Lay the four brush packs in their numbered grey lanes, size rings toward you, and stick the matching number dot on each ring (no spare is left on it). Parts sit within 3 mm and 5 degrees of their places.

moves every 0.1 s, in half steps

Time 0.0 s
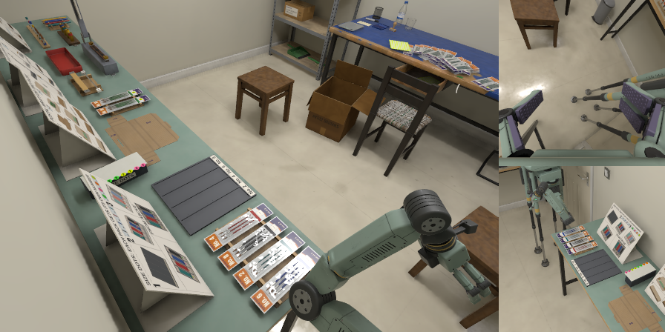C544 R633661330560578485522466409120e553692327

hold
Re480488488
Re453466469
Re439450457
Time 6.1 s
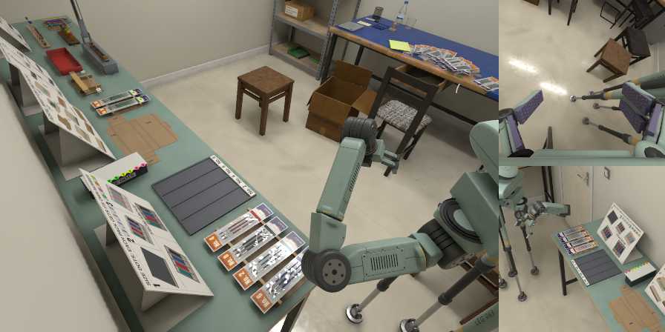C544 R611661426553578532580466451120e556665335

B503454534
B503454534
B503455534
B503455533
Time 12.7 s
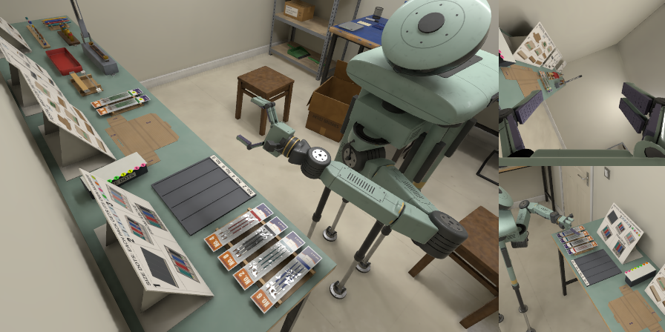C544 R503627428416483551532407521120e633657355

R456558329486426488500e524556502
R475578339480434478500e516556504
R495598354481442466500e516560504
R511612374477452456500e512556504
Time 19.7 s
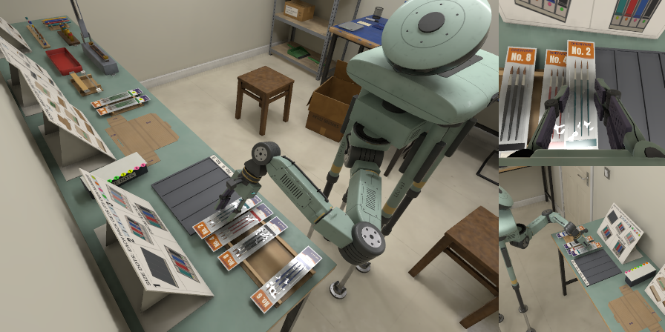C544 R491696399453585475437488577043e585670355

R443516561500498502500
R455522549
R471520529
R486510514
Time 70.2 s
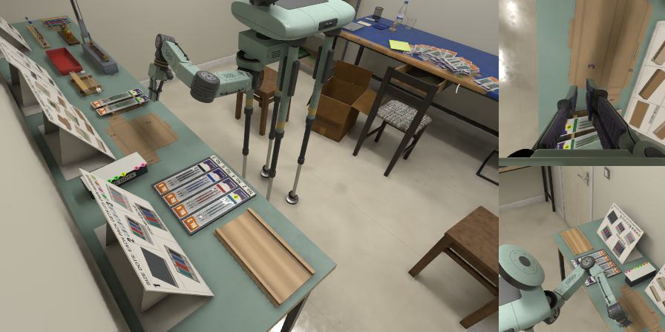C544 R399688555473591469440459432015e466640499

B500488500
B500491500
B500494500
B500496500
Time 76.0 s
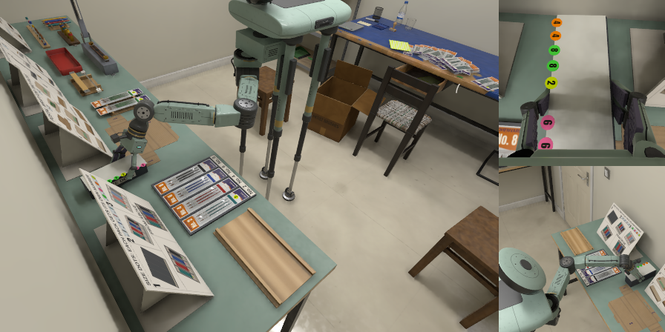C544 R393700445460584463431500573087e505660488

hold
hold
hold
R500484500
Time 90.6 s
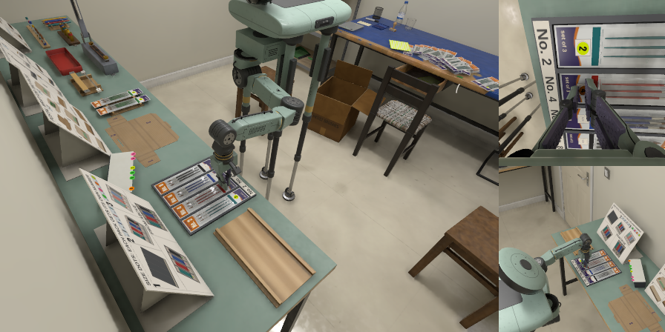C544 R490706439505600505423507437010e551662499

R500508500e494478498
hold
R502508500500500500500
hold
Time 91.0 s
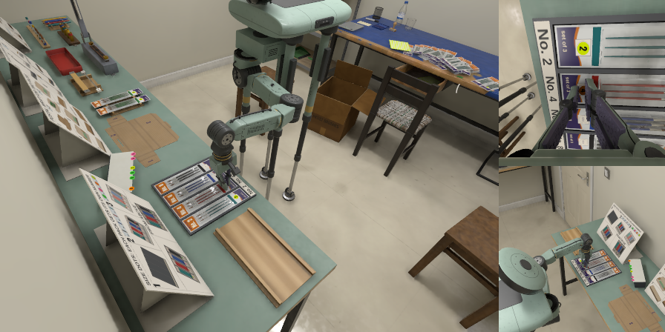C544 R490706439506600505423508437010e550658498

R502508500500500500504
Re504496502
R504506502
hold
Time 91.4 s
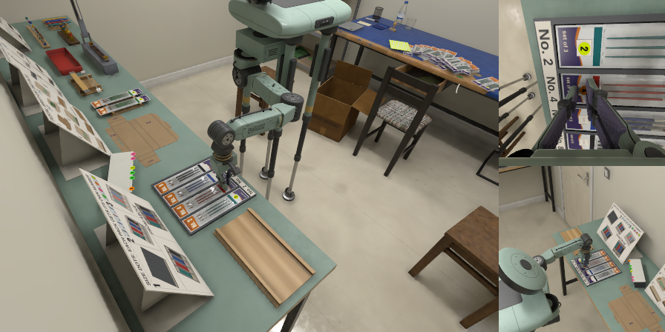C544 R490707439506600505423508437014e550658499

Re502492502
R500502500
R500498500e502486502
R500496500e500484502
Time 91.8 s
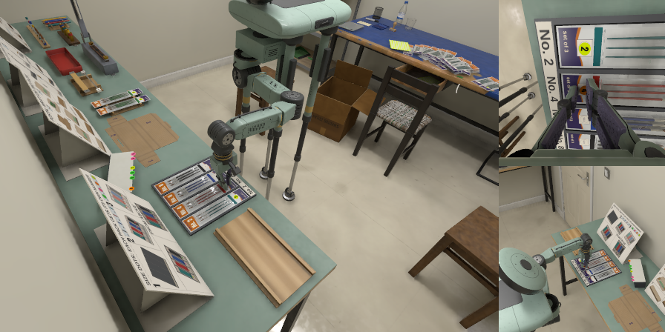C544 R490706439506600505423508437014e550655499

R502494500e502492502
R500496502
R500498500
hold
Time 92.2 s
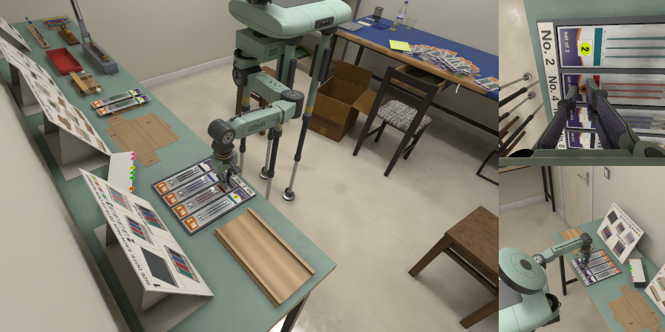C544 R490705439506600505423508437014e550654499

R500500500
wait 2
R500500500496500504500
R498500498492500510500
R498498498486500518500
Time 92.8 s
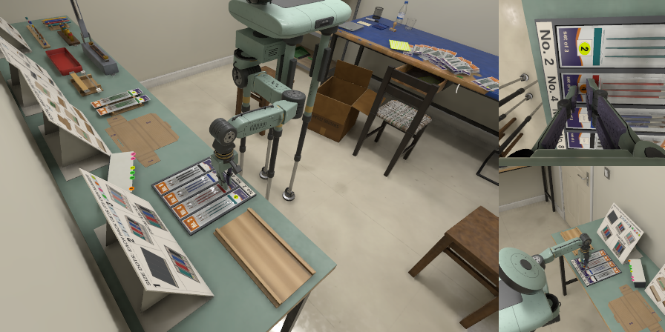C544 R490706439503600502423503437014e553655500

R496496498482500524500
R498496498479500526500
R496496496479500526500e551526537
R496496496479498526500
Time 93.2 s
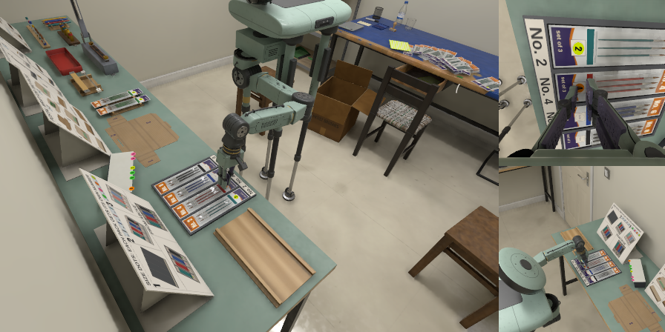C544 R489705438484598487424480438014e564661507

R498496498482500524500
R498498498486500520500
R498498498490500514500
R498504500492500508500
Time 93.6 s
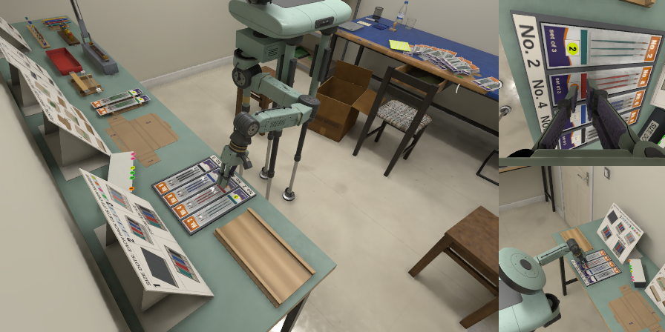C544 R489704438470592476429462441014e570667513

R498508498496500504500
R498512498
R498512498
R498508500
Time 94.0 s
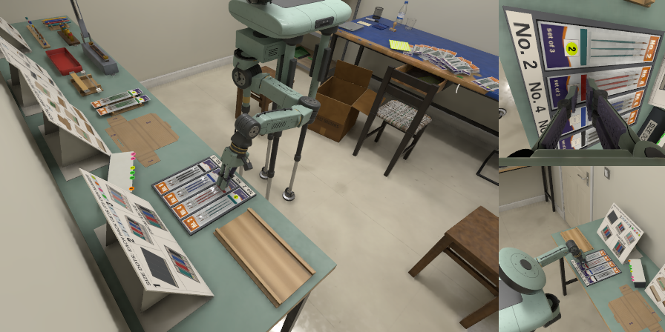C544 R488706437469591474429460442014e571670514

hold
R498506500500500500500
hold
hold
R500484500500502502500
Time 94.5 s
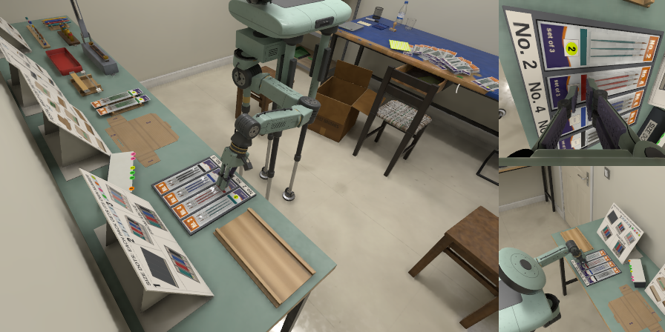C544 R488706437469591474430459442014e571670514

R494462502498504506540e502484502
R476440508496510510540e500480498
R452434515494514512540e492488492
R426452520492514514538e484502486
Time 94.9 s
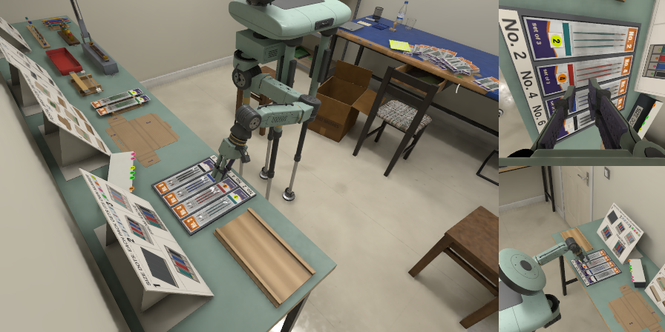C544 R483695439461588474429453448025e571667513

R409474526492514516500e480510482
R403486528492516516500e476518480
R401484528492516516500e473518475
R401484530492516516500e469518475
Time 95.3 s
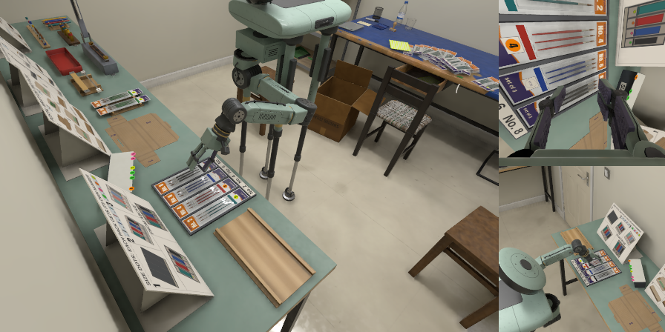C544 R462690445448581474429442459056e565669508

R401484530494516518500e465520473
R401486530492516518500e463516475
R401488530492516516500e459518473
R399484530492516516500e455516471
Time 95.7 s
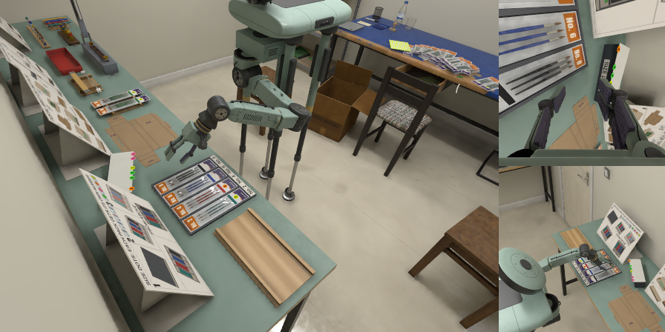C544 R441687452436573476433432471056e557673503

R399484530492514516500e451516471
R403486528492514516500e451516475
R407490524494514516500e449514475
R424500514496510512500
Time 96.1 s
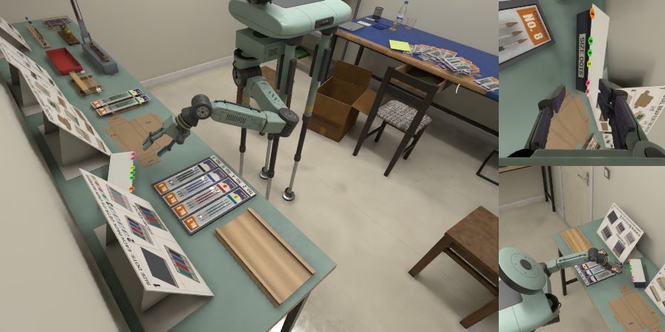C544 R419683458426564480438423482056e545675496

R442510503496504506500
R462510497
R480508496
R492504498
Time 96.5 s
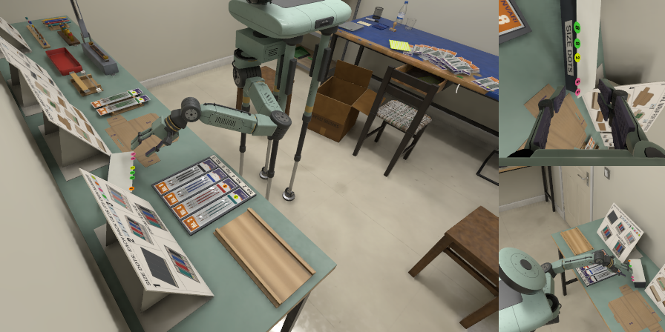C544 R410685459424562481440422485056e539677494

hold
hold
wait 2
R488510496
R478518494
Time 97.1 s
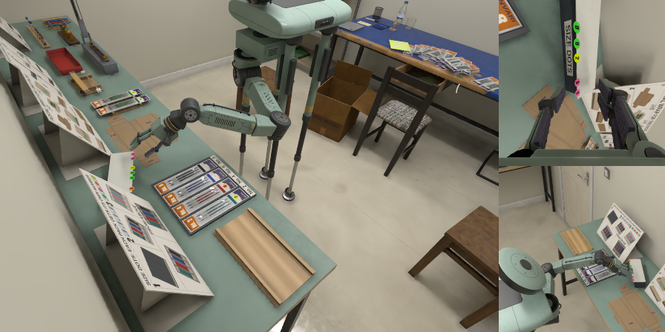C544 R409686458424562481440421485056e538677494

R474522491
R476518494
R478510494
R480504496
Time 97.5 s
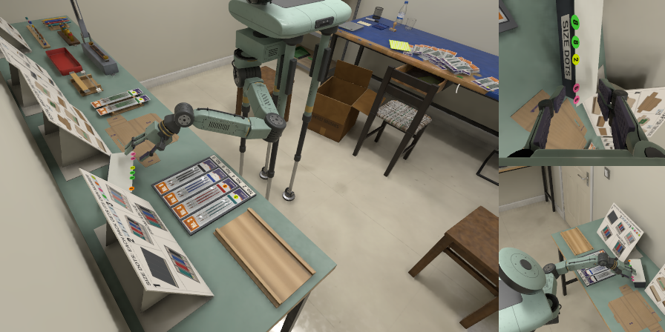C544 R403690457424562481440421485056e533679492

R484500498
R488496496e490492496
R490492496e494490498
R494490498e494492498
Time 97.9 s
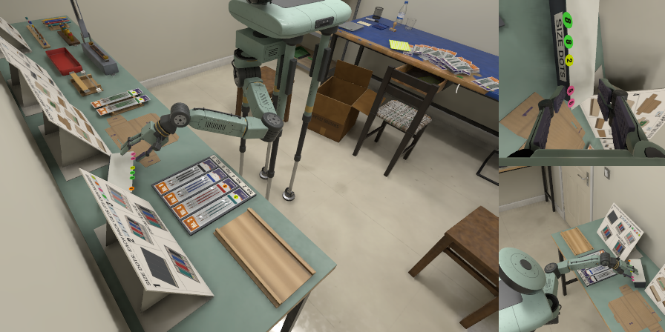C544 R400689456424562481440421485056e531678491

R496490500e496494498
R496486500e496492498
R496486500e496492498
R494486498e494490498
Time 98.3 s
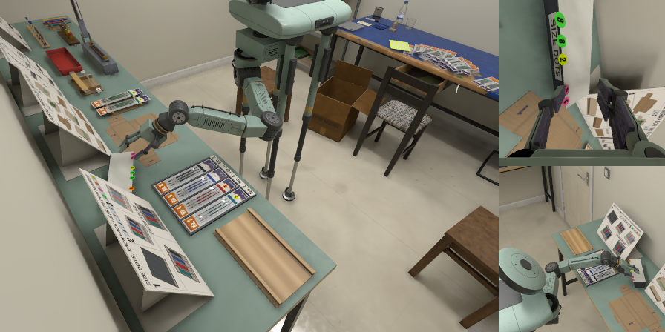C544 R400687456424562481440421485056e529676491

R494484498e494490498
R496480498e494490498
R498484500e496492498
R498492500e498494500
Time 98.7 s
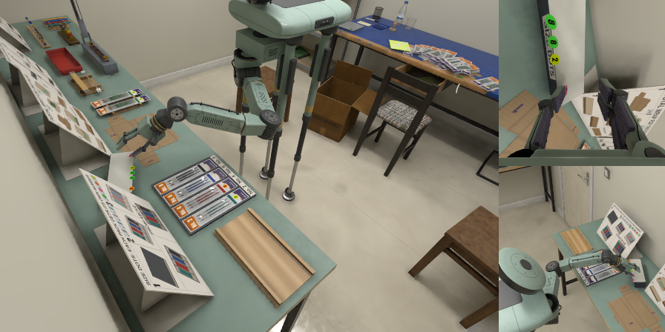C544 R399683456424562481440421485056e528674490

R498496500e500496500
hold
hold
hold
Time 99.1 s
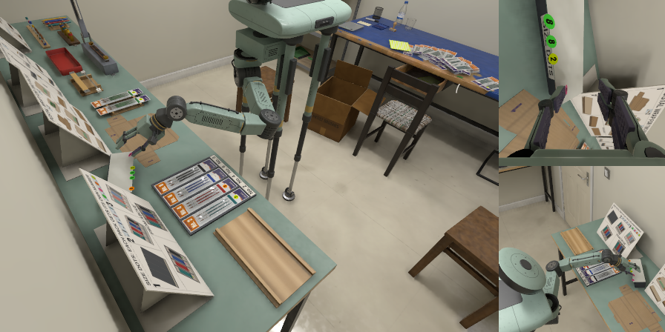C544 R398682456424562481440421485056e528673490

hold
R512484502
R530470505500500500486
R556472503502496498500
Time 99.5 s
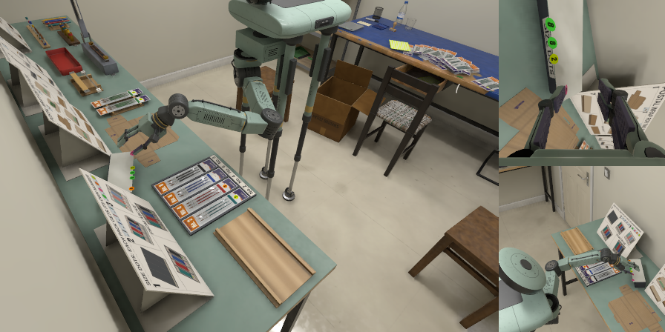C544 R401679456424562480440421485056e530672491

R578484500504490494500e556488517
R592500496504486490500e567486525
R600512494506484490500e571490529
R600518492506484490500
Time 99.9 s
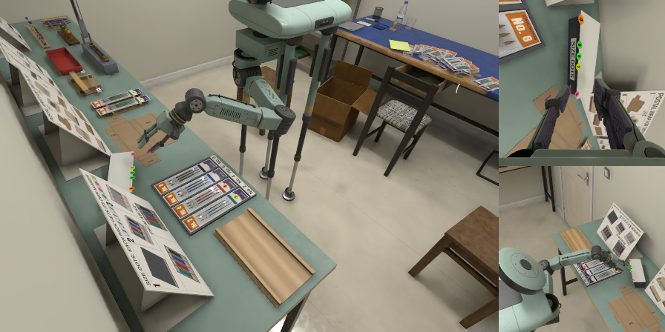C544 R420678455429566475438425476042e544670496

R602520490506484488500
R602520492506484488500
R602520492506482488500e561494541
R602520490506482488500e557488541
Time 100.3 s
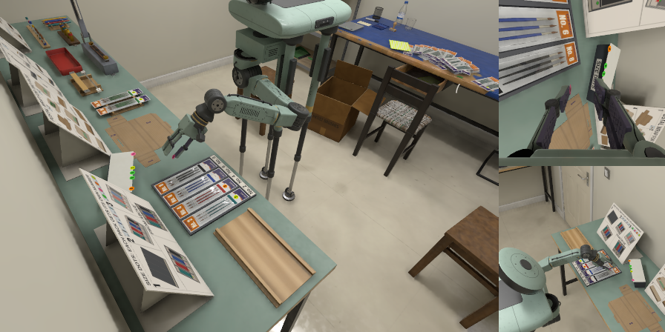C544 R443683453438573469436431466042e559670504

R604520490508482488500e555494543
R602518492508484488500e551496545
R602520492506484488500e547496545
R588528494504486490500e539502541
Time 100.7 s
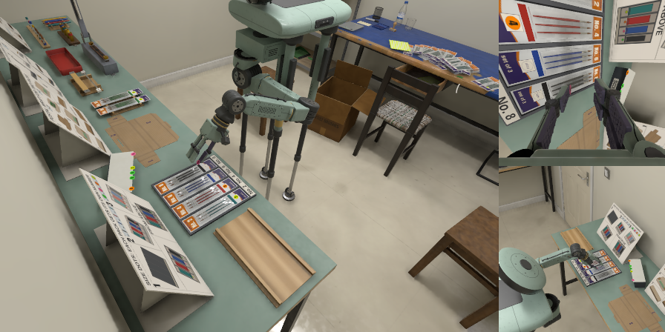C544 R465687451449579466436438454042e571670514

R572538493504488492500
R546544495504492494500
R522544498502496496500
R510536500
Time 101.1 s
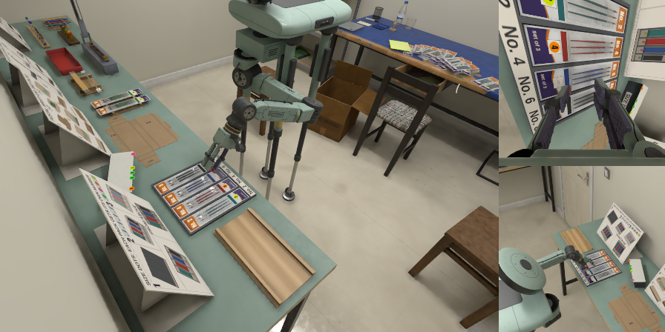C544 R476696450454581464437442449042e576674519

R504522500
R500510500
hold
hold
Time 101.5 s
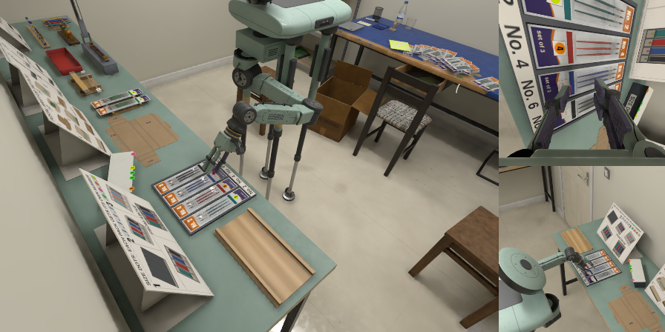C544 R477699450455582464436442449042e576676520

hold
hold
hold
hold
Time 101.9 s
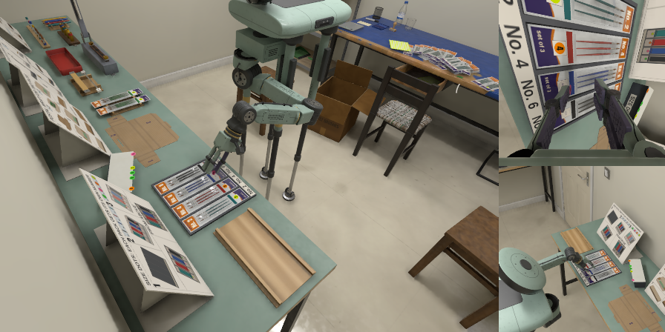C544 R477699450455582464436442449042e576675520

R504508502500500500487
R508514504500500500473
R510518506
R510516506500500500475
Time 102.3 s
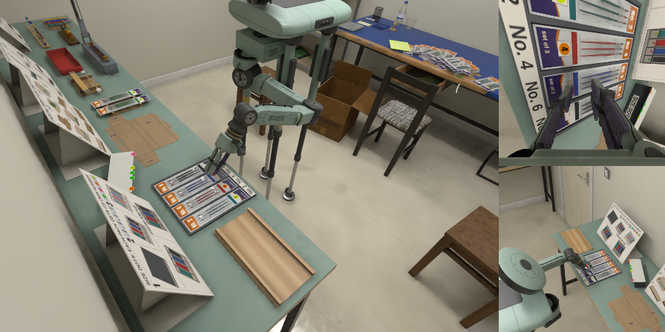C544 R478701451455582464436442449027e577677522

R508514506e508500512
R504512504e508498508
R502510502e502502504
R502508500502500496500e500500498
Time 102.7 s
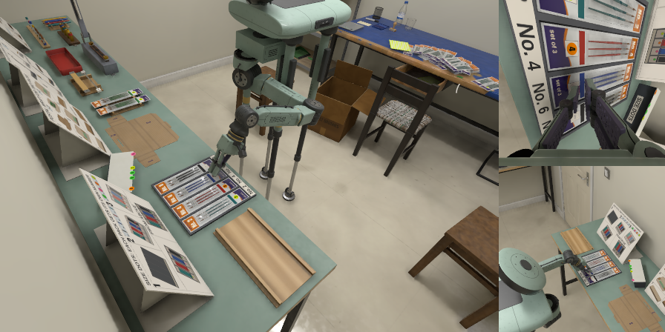C544 R479704452455582464436442449010e578678523

R502506500510500486500
R500504500518500476500
R498502500523500472500
R498502500525500471500
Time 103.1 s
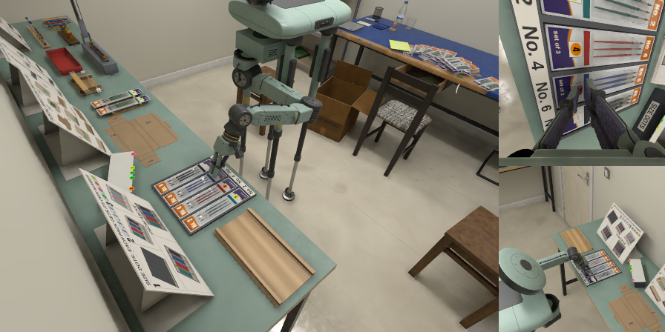C544 R479705452467591474429458443010e573670516

R500502500525500471500
R498504500525500471500e445446451
R498506500525500471500
R498504498523500470500
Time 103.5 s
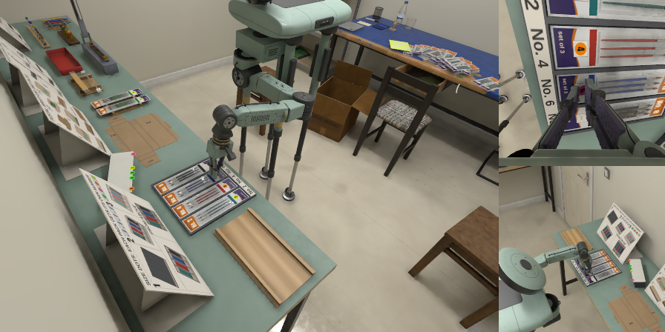C544 R479706452489599492423486438010e561659505

R500506498521500472500
R500504498519500474500
R498504500512500484500
R498508500
